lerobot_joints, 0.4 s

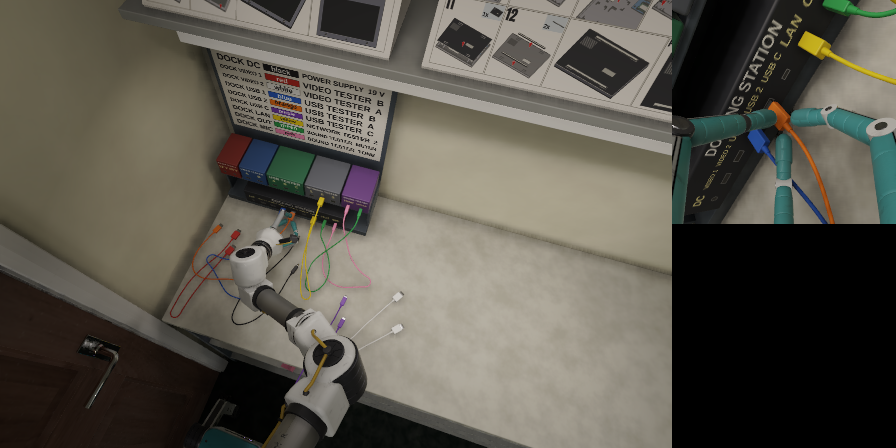R joints 74 17 -116 79 13 -55 -74, 783 6 49, 79 3 -61, -61 -2 -79, 15, tips 0 -14 199, 12 7 199, -12 7 199. Torso joints 464. Base. Camera 300 -313 1097, 44 15 -88, 34 -94 1
{"j1.pos": 73.5, "j2.pos": 17.0, "j3.pos": -115.7, "j4.pos": 79.2, "j5.pos": 13.3, "j6.pos": -54.5, "j7.pos": -73.6, "grip.pos": 9, "thumb_x.pos": 0.0, "thumb_y.pos": -14.2, "thumb_z.pos": 199.3, "index_x.pos": 11.9, "index_y.pos": 6.7, "index_z.pos": 199.4, "middle_x.pos": -12.4, "middle_y.pos": 7.0, "middle_z.pos": 199.1, "t1.pos": 464.3, "forward.pos": 0.0, "left.pos": 0.0, "turn_left.pos": 0.0}

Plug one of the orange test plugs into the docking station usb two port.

{"j1.pos": 73.9, "j2.pos": 17.1, "j3.pos": -115.6, "j4.pos": 79.3, "j5.pos": 14.3, "j6.pos": -54.4, "j7.pos": -74.3, "grip.pos": 1, "thumb_x.pos": 0.0, "thumb_y.pos": -6.9, "thumb_z.pos": 199.3, "index_x.pos": 5.5, "index_y.pos": 3.5, "index_z.pos": 199.4, "middle_x.pos": -6.6, "middle_y.pos": 4.1, "middle_z.pos": 199.1, "t1.pos": 464.3, "forward.pos": 0.0, "left.pos": 0.0, "turn_left.pos": 0.0}
